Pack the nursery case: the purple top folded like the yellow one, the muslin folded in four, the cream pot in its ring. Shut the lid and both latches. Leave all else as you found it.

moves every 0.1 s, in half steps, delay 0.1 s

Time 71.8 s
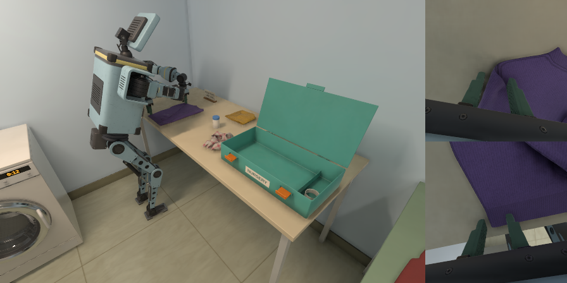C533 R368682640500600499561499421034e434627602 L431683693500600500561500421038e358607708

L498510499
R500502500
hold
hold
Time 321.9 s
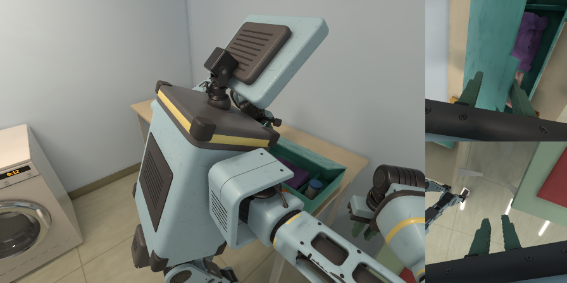C533 R601638339501600505595500468020e571590266 L557624447546581535436558450044e521567503

L489530491e512504492
L489530491e510492488
L491528492501500498500e512486479
L491528492e513494485
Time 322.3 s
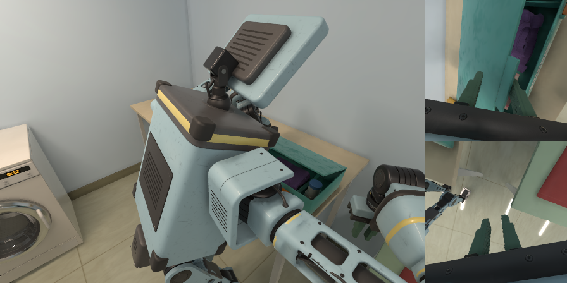C533 R601638339501600505595500468020e571590266 L554632445547581536436559450044e524566500

L494516495
hold
hold
hold
L497510500
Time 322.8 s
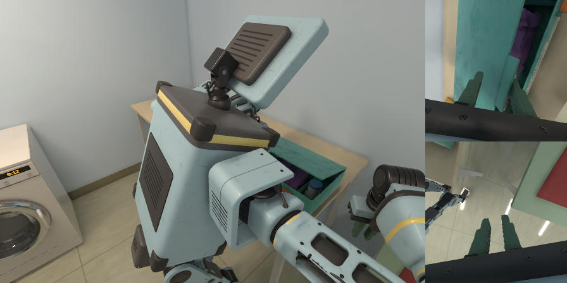C533 R601638339501600505595500468020e571590266 L554633445547581536436559450044e525566499

L494520498
L493524496503500500500
L493524496
L493522496
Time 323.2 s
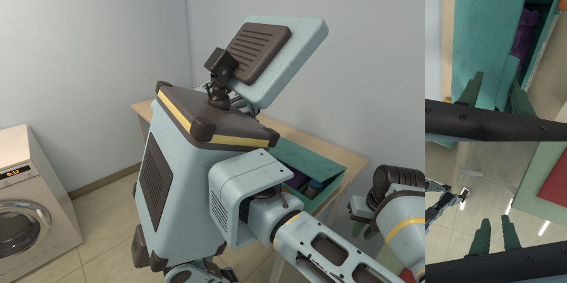C533 R601638339501600505595500468020e571590266 L552638444547580537437560451044e528569497

L493522496501502498500
L495524496
L497524497500500500500
L497522497
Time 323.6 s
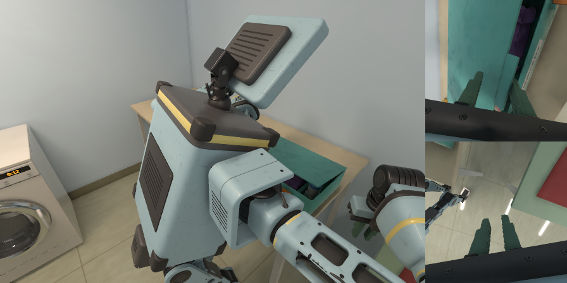C533 R601638339501600505595500468020e571590266 L551643443548580537437560452044e530573495

L497524497
L497526497
L497524497
L497524497
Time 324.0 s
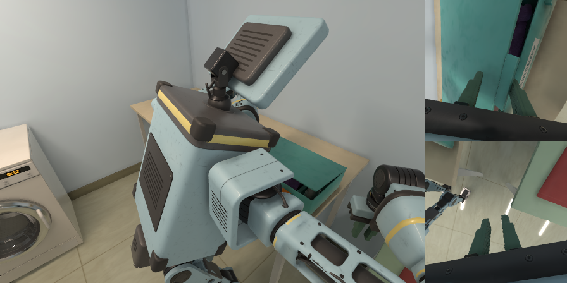C533 R601638339501600505595500468020e571590266 L550649443548580537437560451044e532577494

L497522497
L496522499
L497522497
L498518499
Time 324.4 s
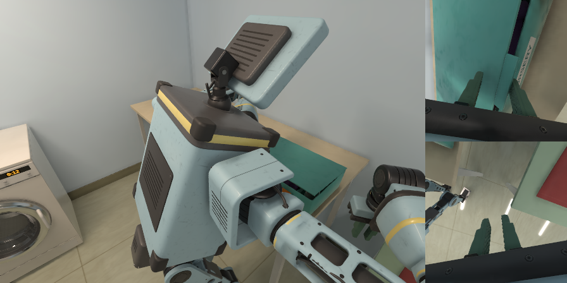C533 R601638339501600505595500468020e571590266 L550654442548580537437560451044e534581493

L500514500
L500510500
L500510500e503500497
L500510500
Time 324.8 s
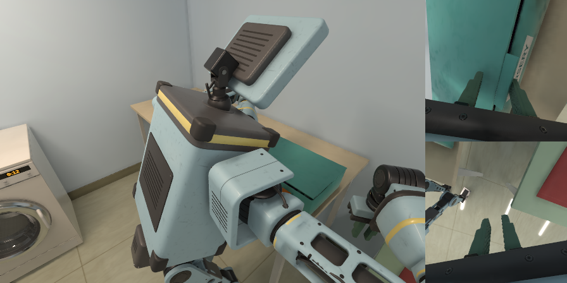C533 R601638339501600505595500468020e571590266 L550656442548580537437560451044e534583492

L500510500
L500512500
L500512500
L498510499
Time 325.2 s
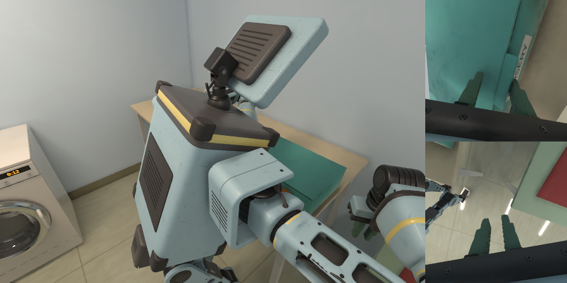C533 R601638339501600505595500468020e571590266 L549659442548580537437560451044e535585492

L498510499
hold
hold
hold
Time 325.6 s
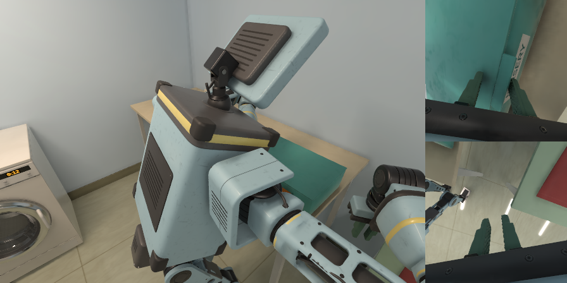C533 R601638339501600505595500468020e571590266 L549660442548580537437560451044e535586491

hold
L503500503 B499500501
L506500502 B497500501
L509500502 B496500502
L510500501500502500500 B495500503
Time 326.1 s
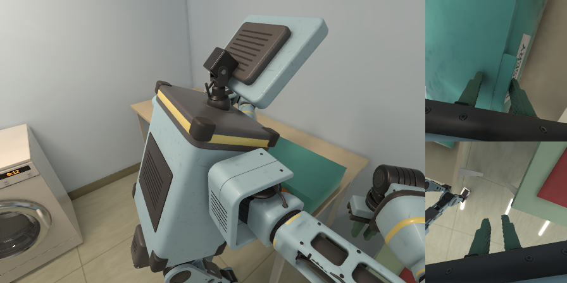C533 R600638339501600505595500469020e570590266 L549660442548580537437560451044e534585492

L514500502 B494500503
L517500504 B493500504
L519500503500502500500 B492500505
L520500504 B490499505
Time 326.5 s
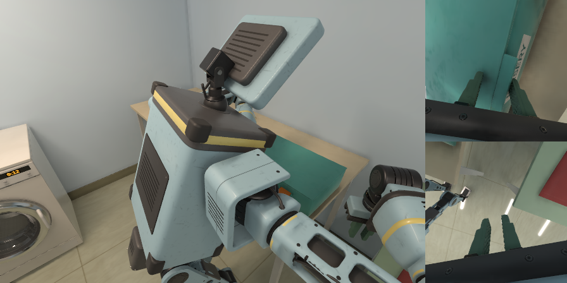C533 R598638339501600505595500470020e569590266 L550660442547580537437560451044e529584492

L522498505500502500500 B489499505
L525498505500504500500 B488500506
L527500505 B488500507
L529500506500502500500 B487500508
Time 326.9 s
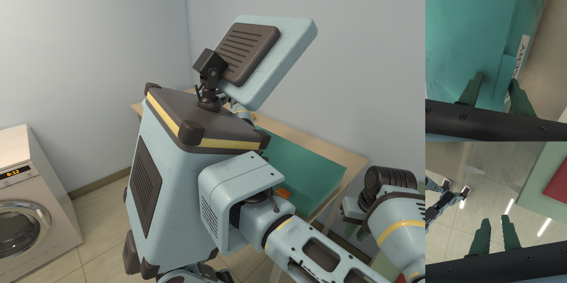C533 R595638339501600505596500472020e567590265 L550660442547580537436560451044e521583491

L532500506500504500500e496488505 B486500508
L532500506e496488505 B485499508
L533498507500504500500e497494500 B485499508
L535500505500504500500e499494502 B484499508
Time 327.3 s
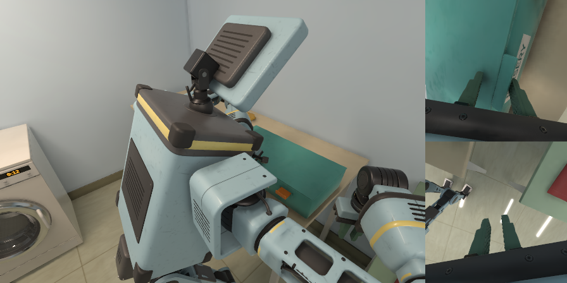C533 R590638338501600505597500474020e564590264 L550660442547580537436560452044e512582490

L536500507500504500500 B484500509
L536500507500504500500 B484500509
L536498507 B484500509
L536500507498504499500 B483499509
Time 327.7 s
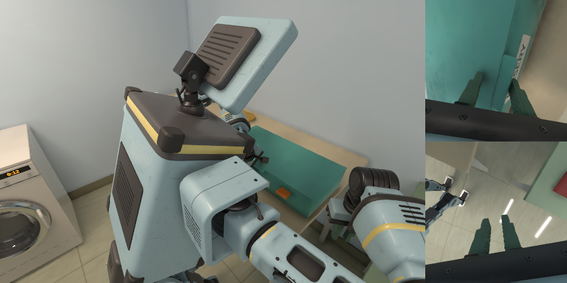C533 R585638338501600505597500477020e561590262 L550660442547580537436560451044e503581487

L536500507 B483499509
L536498507500504500500 B483499509
L536498507500504500500 B484500509
L535500508500504500500 B484500509
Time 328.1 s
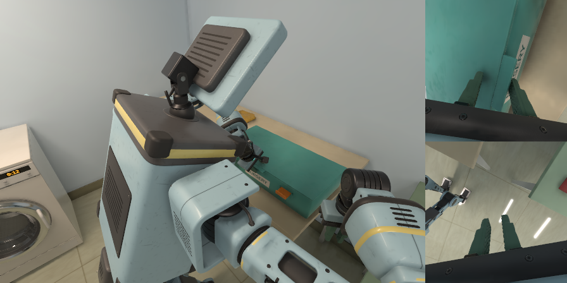C533 R580638337501600505598500479020e558590261 L550660442547580537436560451044e494581484

L533502507500504500500 B484500508
L532500506500504500500e505496494 B485499508
L531500503e506494492 B486499508
L532500506501502498500 B486500508
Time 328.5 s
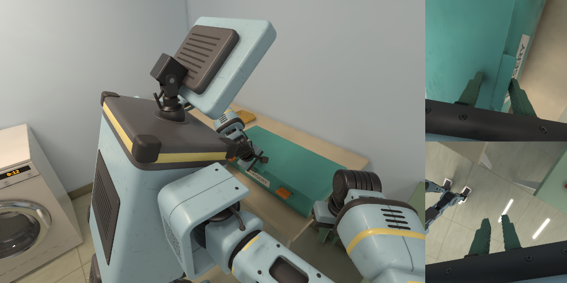C533 R575638336501600505598500482020e555590260 L550660441547580537436560451044e487581479

L530500507501504498500 B487500507
L525500508500504500500 B487500507
L525500505 B488499506
L523500504500502500500 B490499506
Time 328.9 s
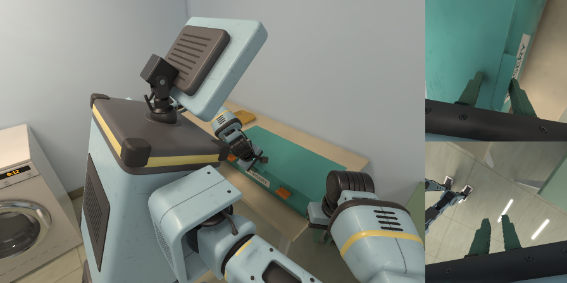C533 R571638336500600505599500484020e553590259 L549660442547580537436560452044e481581476

L522500502 B491500505
L520500504500502500500 B491500505
L515500504 B492500504
L512500502500502500500 B494500503
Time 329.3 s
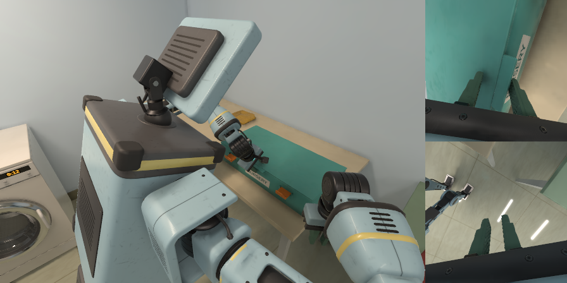C533 R568638335500600505599500486020e552590258 L549660442547580537436560452044e477582473

L512500502 B496500502
L509500502 B497500502
L506500502 B497500502
hold
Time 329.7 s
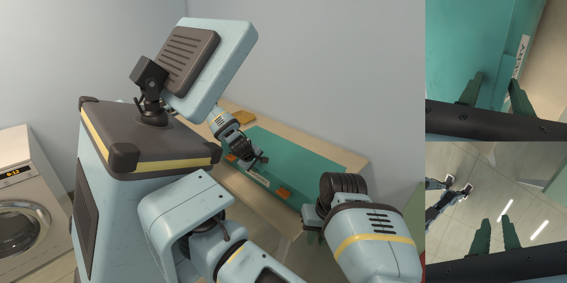C533 R568638335500600505599500486020e551590258 L549660442547580537436560451044e476582472

hold
hold
hold
hold
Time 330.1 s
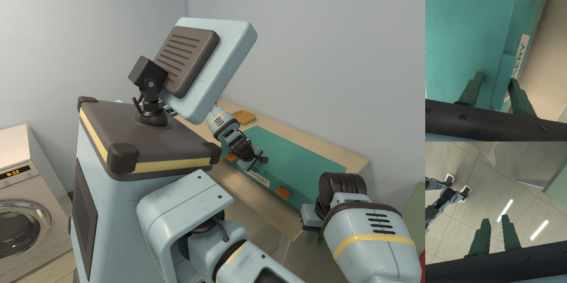C533 R568638335500600505599500486020e551590257 L549660442547580537436560451044e475582472

hold
R499506520501490490480
R497514541503482481500
R495516550504478477500
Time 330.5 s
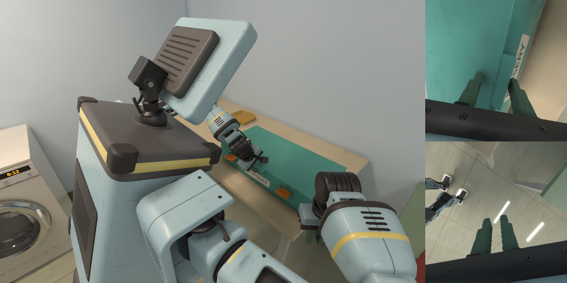C533 R567640340507600506600493493001e553590260 L549660442547580537436560452044e475582471

R496516549502478476500
R496516546502478476500
R496516546504478477500
R496514549504478477500
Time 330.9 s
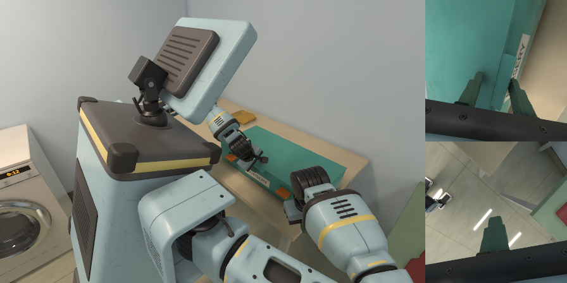C533 R566643351526596511596473511000e559592268 L549660442547580537436560451044e475582471

R496514549502478478500
R495514550502478478500
R495514550504478477500
R496514549504478477500
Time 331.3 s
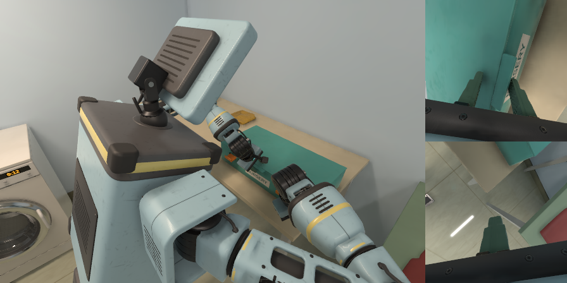C533 R565646361538591517588459524000e565595278 L549660442547580537436560451044e475582471

R496514549504478477500e520510548
R495514550504478477500
R493516552504480477500
R487528557507482480500
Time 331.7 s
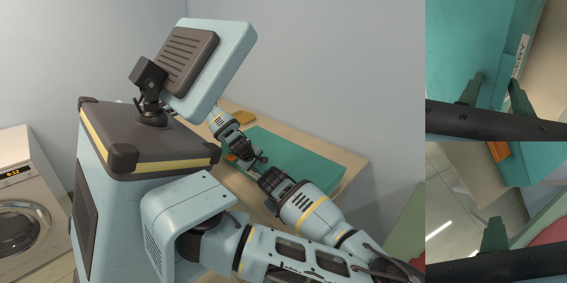C533 R564649373550583526574444537000e570598289 L549660442547580537436560452044e475582472

R482538566511484481500
R481544570512484479500
R481546570514484480500
R481546570513484482500e499542564
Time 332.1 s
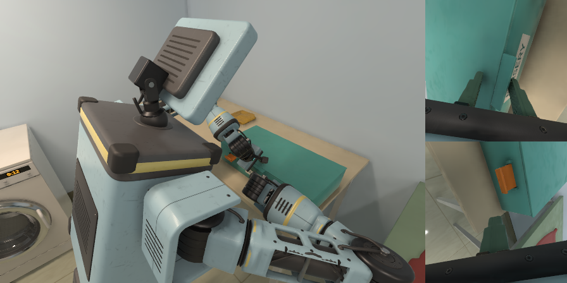C533 R560660390558570541558429540000e571609303 L549660442547580537436560451044e475582472

R482542566511486483500e496538561
R488524539509492489500e496524536
R495508512e498510512
R500500500
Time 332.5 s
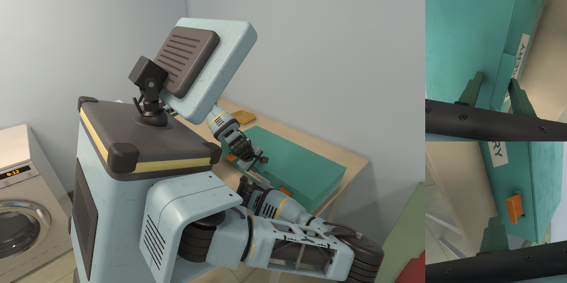C533 R558664397561564547551423539000e571614312 L549660442547580537436560451044e475582472

hold
R500500500
L500504500
L500508500
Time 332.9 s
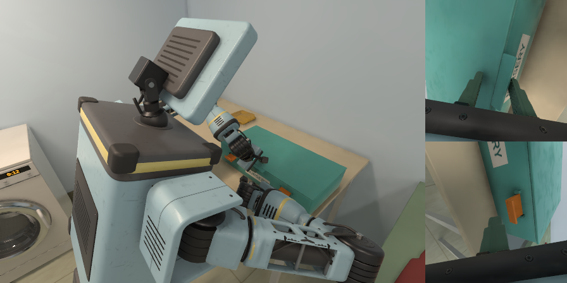C533 R558664397561564547551423539000e571614311 L549660442547580537436560451044e475583472

L500508500
L500508500
hold
L500508500
hold
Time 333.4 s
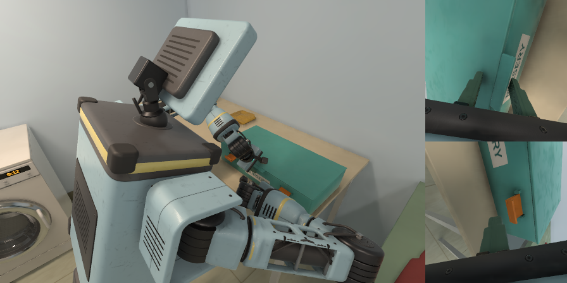C533 R558664397561564547551423539000e571614311 L549661442548579538437561452045e475583472

L500510500
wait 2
R512506507
R523510514498500499500 L500508500
R526510516
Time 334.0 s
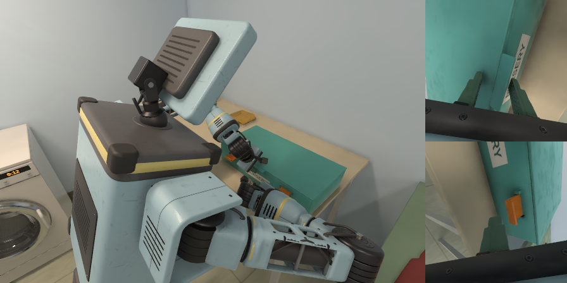C533 R561666398561564546551423539000e571614312 L549661442548579538437561452045e476583472

R523510516500498500500
R521514515
R521518515
R521520515
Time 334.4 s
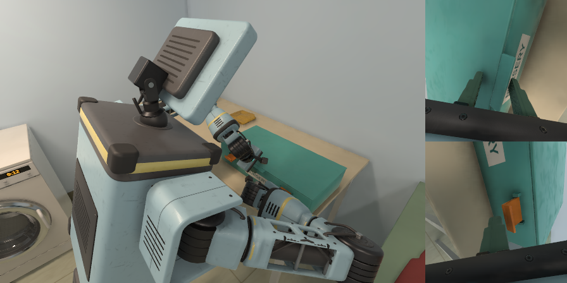C533 R565669401561564547551423540000e571615312 L549661442548579538437561452045e476583472

R520520514
R518522515
R518518515
R514500509
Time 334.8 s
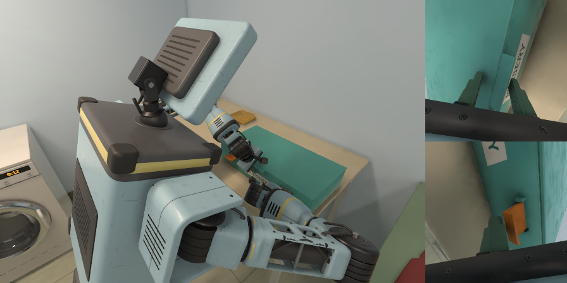C533 R569673405561564547551423539000e570616314 L549661442548579538437561452045e476583472

R505482504e503484503
R507472504
R509470505
R509476505 L500510500
